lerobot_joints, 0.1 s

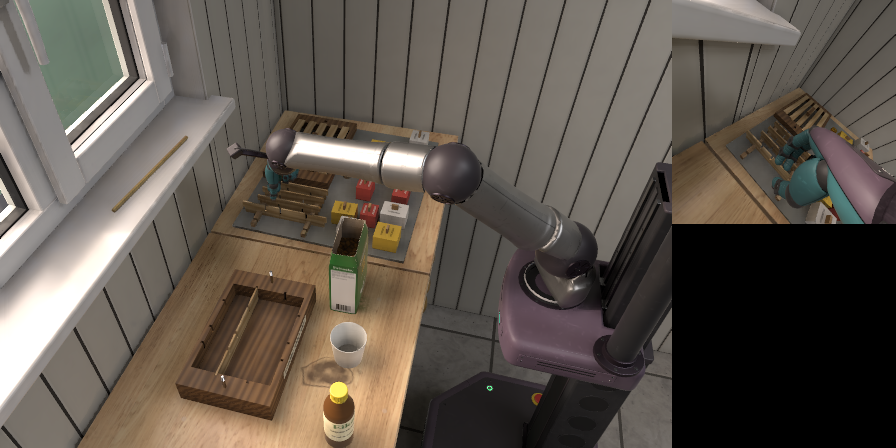R joints -24 50 -44 64 0 54 74, 711 -73 171, 13 5 -99, 30 -95 -1, 15, tips 14 32 124, 24 62 125, 6 62 125, -10 40 66, -21 39 59. Torso joints 681. Base. Camera 284 886 1052, 20 -70 -69, -96 -27 -1
{"j1.pos": -24.4, "j2.pos": 49.7, "j3.pos": -43.9, "j4.pos": 64.4, "j5.pos": 0.4, "j6.pos": 54.4, "j7.pos": 73.9, "grip.pos": 16, "thumb_x.pos": 14.5, "thumb_y.pos": 31.5, "thumb_z.pos": 124.1, "index_x.pos": 23.6, "index_y.pos": 61.9, "index_z.pos": 125.1, "middle_x.pos": 6.2, "middle_y.pos": 61.9, "middle_z.pos": 125.1, "ring_x.pos": -9.6, "ring_y.pos": 40.0, "ring_z.pos": 65.7, "little_x.pos": -21.3, "little_y.pos": 39.3, "little_z.pos": 59.4, "t1.pos": 680.8, "forward.pos": 0.0, "left.pos": 0.0, "turn_left.pos": 0.0}

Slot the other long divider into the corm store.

{"j1.pos": -20.0, "j2.pos": 57.1, "j3.pos": -46.8, "j4.pos": 58.8, "j5.pos": 2.9, "j6.pos": 59.5, "j7.pos": 85.2, "grip.pos": 16, "thumb_x.pos": 14.5, "thumb_y.pos": 31.6, "thumb_z.pos": 124.0, "index_x.pos": 24.0, "index_y.pos": 61.8, "index_z.pos": 125.6, "middle_x.pos": 6.2, "middle_y.pos": 61.1, "middle_z.pos": 124.8, "ring_x.pos": -9.8, "ring_y.pos": 40.0, "ring_z.pos": 65.0, "little_x.pos": -21.1, "little_y.pos": 39.2, "little_z.pos": 59.3, "t1.pos": 680.8, "forward.pos": 0.0, "left.pos": -0.1, "turn_left.pos": 0.0}
